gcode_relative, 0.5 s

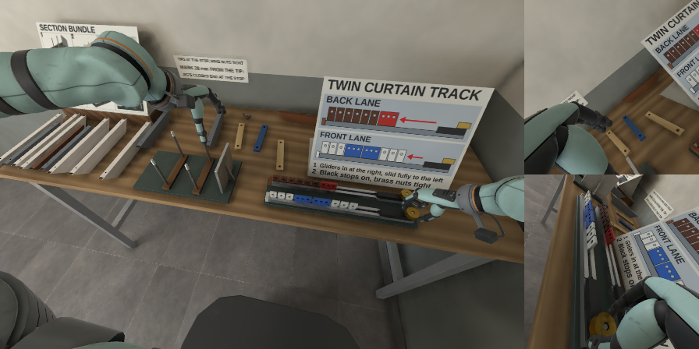R 457 -314 51, 0 0 -100, 63 77 0, 17, tips 15 20 105, 12 61 106, 5 37 58. L 468 203 262, 7 -22 -97, -99 8 -9, 81, tips 13 10 103, 18 -87 105, 4 -89 105. Base. Head 12 46. Camera 122 16 551, 61 14 -78, 20 -98 -2

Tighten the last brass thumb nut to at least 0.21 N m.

T1 G91 G1 X0.0 Y0.0 Z0.0 A0.0 B0.0 C0.0 S9.3
T1 M100 (thumb) -19.1 8.1 -0.8
T1 M100 (index) 18.5 -8.5 -0.7
